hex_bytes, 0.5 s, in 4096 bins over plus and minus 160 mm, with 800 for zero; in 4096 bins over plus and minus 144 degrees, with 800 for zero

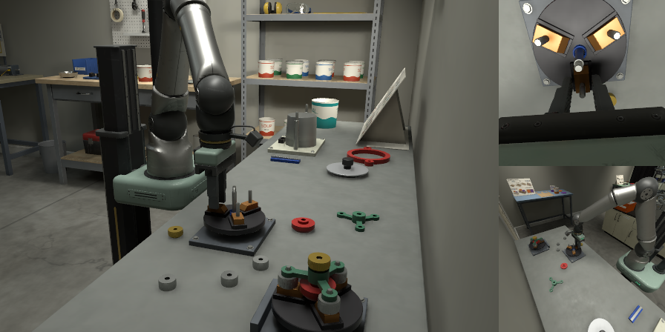R -67 346 846, 0 100 0, -32 0 -95, 27. Base. Camera 1271, 0 30 95, 100 0 0

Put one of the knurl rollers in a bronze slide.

80398956D8008008007DC800800800
